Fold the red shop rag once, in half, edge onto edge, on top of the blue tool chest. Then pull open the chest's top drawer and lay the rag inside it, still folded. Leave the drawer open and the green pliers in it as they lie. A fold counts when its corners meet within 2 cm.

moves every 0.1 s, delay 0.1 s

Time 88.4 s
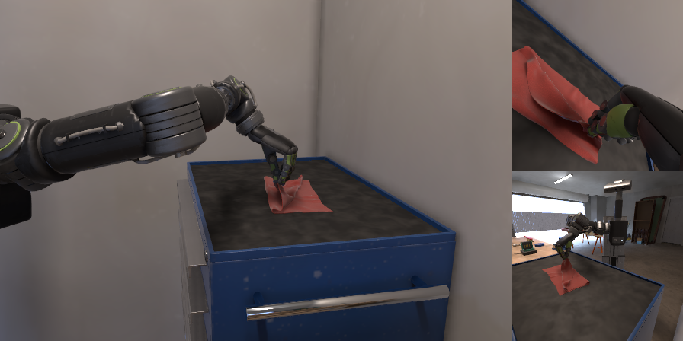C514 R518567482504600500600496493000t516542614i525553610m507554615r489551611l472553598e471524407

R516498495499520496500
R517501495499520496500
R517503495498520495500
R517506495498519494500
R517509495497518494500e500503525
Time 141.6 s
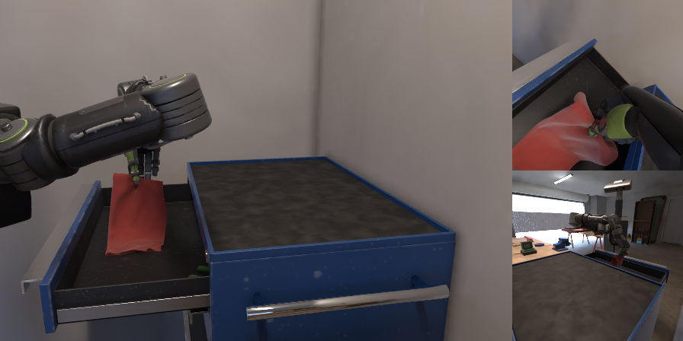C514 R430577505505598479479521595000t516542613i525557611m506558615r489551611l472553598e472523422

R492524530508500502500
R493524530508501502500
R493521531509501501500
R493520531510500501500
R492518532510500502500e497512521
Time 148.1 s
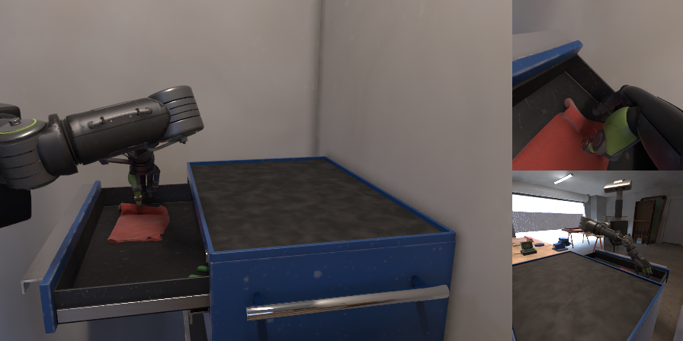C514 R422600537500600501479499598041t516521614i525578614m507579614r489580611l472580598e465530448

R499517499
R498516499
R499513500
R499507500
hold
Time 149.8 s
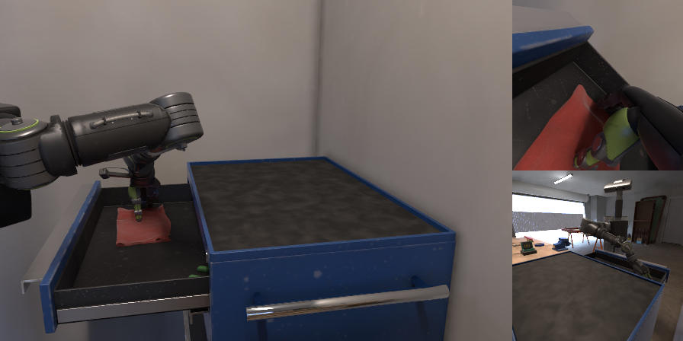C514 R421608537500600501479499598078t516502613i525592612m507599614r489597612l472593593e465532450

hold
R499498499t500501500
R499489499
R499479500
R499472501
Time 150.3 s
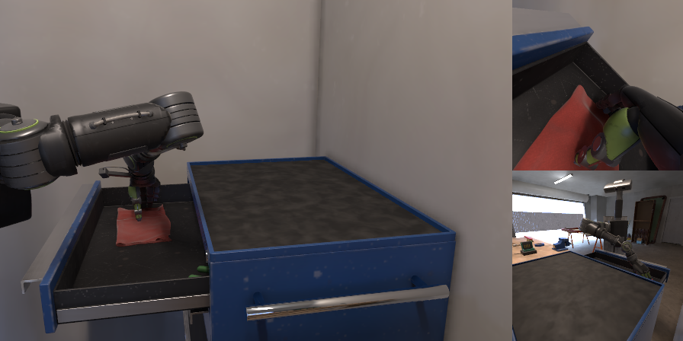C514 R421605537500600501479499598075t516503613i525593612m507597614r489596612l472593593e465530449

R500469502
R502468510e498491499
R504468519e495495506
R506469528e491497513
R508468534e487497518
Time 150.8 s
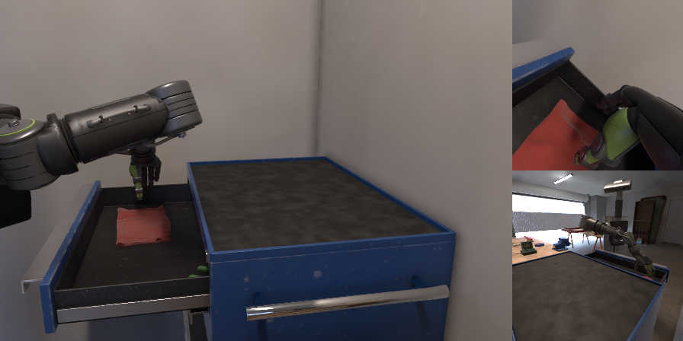C514 R423590542500600501479499598075t516503613i525593612m507597614r489596612l472593593e463526450

R508467537e484499522
R508468536e483501522
R504480523
R501492509
hold
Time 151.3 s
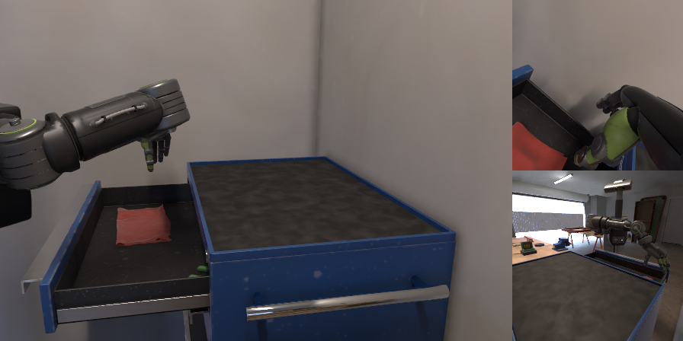C514 R426577557499600500479499598075t516503613i525593612m507597614r489596612l472593593e457526458

hold
hold
R497482492t500496500i500506498m500503500r500504499l499504498
R495464484t500494500i500508497m500505500r500505499l499505497
R493452478t500495500i500507498r500505499
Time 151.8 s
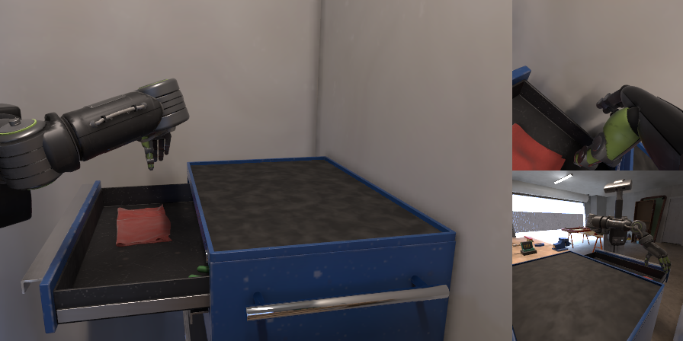C514 R426573556500600501479499598079t516502613i525594612m507598614r489599611l471595593e458523456

R492453477e505482482
R492454479e503484485
R493458481e501485487
R495472487e500490491
hold
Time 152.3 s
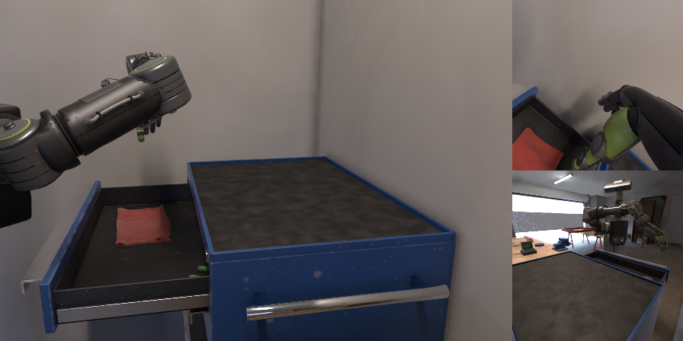C514 R423551545500600502479498598084t516498613i525600610m507602614r488602610l471595592e459515448

hold
hold
R499500500
hold
hold
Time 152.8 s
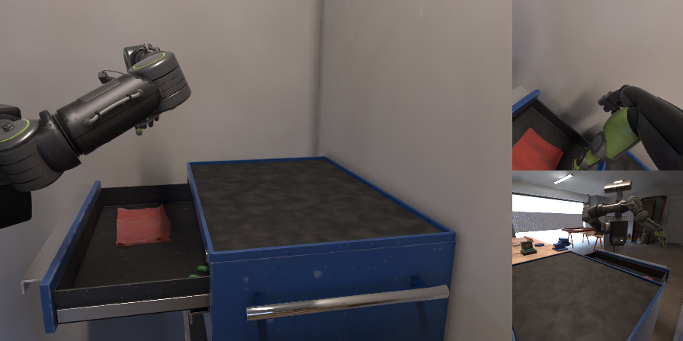C514 R423550545500600501479499598084t516498613i525600610m507602614r488602610l471595592e459515448

hold
hold
hold
hold
hold
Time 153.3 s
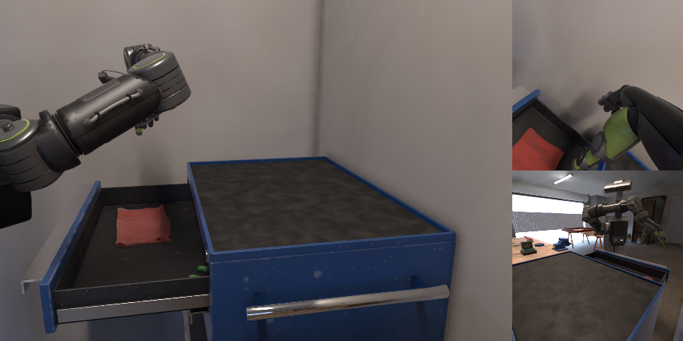C514 R423550545500600501479499598084t516498613i525600610m507602614r488602610l471595592e459515448

hold
hold
hold
hold
hold
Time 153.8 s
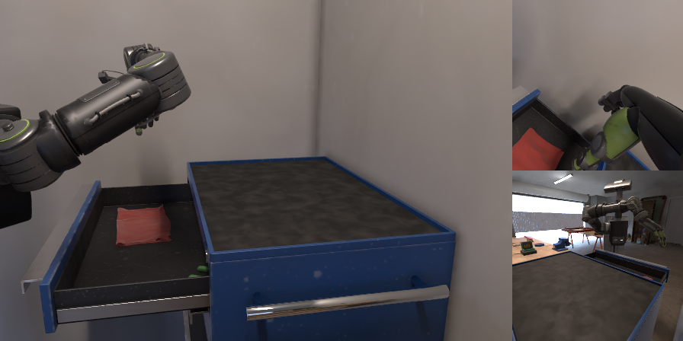C514 R423550545500600501479499598084t516498613i525600610m507602614r488602610l471595592e459515448

done
